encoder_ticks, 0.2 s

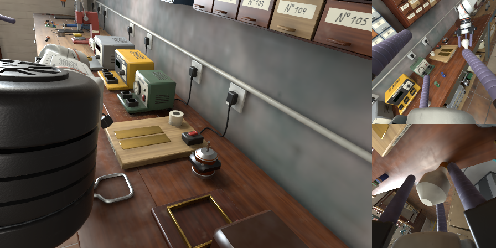R joints 69 100 99 140 -79 -68 88, 427 -330 76, 29 23 -93, -42 -84 -34, 78. L joints 134 43 33 104 60 -65 59, 591 45 349, -1 -100 -7, -95 3 -31, 116. Torso joints 779. Camera -56 -747 478, 86 21 -47, 30 -95 13
2833,3187,3179,3641,1146,1272,3055,78,3569,2542,2425,3227,2727,1313,2719,116,779

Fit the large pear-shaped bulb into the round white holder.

2833,3185,3179,3640,1147,1272,3055,46,3569,2542,2425,3226,2727,1313,2720,116,779
